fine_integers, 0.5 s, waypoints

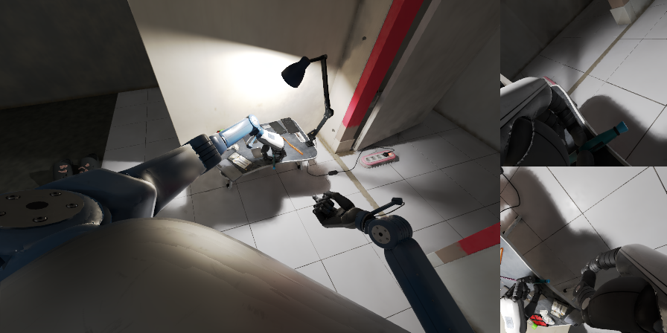R 636 14 460, 47 88 3, 1 3 -100, 0, tips 46 111 135, 41 156 173, 7 57 91, -14 54 83, -31 53 78. L 884 286 247, 5 -8 -100, -41 91 -10, 0, tips 24 -50 154, 26 -81 156, 9 -63 95, -14 -59 85, -31 -58 76. Camera 124 37 1115, 57 31 -76, 47 -88 0
63597,1390,45986,-15037,3786,-3865,0,4639,11081,13452,4093,15606,17281,748,5730,9052,-1399,5365,8328,-3116,5283,7753,88383,28646,24661,-6570,30374,-1452,40,2444,-5009,15391,2572,-8093,15641,899,-6266,9456,-1442,-5874,8454,-3065,-5760,7619

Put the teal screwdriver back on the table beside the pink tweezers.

63599,1384,46023,-15028,3721,-3838,0,4629,11166,13470,4092,15647,17233,748,5733,9043,-1407,5372,8321,-3088,5288,7743,89503,29172,25488,-6604,30422,-1486,0,2537,-5524,15291,2677,-7562,15441,901,-6363,9121,-1428,-6040,8037,-3065,-5860,7418
